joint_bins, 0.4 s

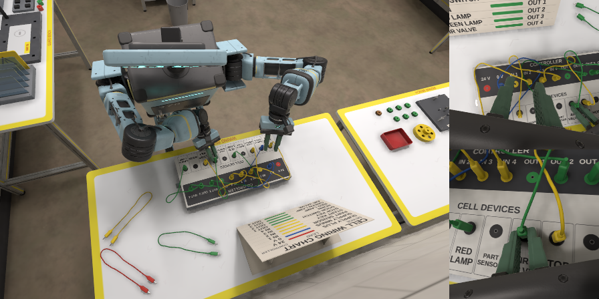R joints 135 -8 -113 126 -127 79 -55, 357 82 74, 59 20 -79, 31 -95 0, 12. L joints 138 65 -82 122 -85 87 -141, 473 266 283, 40 -15 -90, -35 -94 0, 28. Torso joints 381. Base. Camera 802 -81 1056, -42 20 -88, 31 95 7

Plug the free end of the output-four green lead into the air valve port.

125 126 124 126 124 127 129 0 128 128 128 127 128 128 127 64 128 128 128 128
